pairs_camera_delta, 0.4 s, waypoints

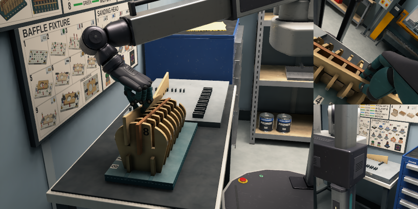R -45 9 965, 8 91 41, 96 4 -29, 3, tips 14 36 122, 23 55 121, 5 55 123, -8 28 64, -17 31 57. Base. Camera 518, -4 -93 -36

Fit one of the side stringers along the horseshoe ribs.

position x=+0 y=+3 z=+1 grip=-3 thumb thumb_x=+5 thumb_y=+26 thumb_z=-12 index index_x=-2 index_y=-11 index_z=-4 middle middle_x=+0 middle_y=-13 middle_z=-7 ring ring_x=+0 ring_y=+0 ring_z=-1 little little_x=+1 little_y=+0 little_z=+1 | base forward=+0 left=+0 turn_left=+0.0
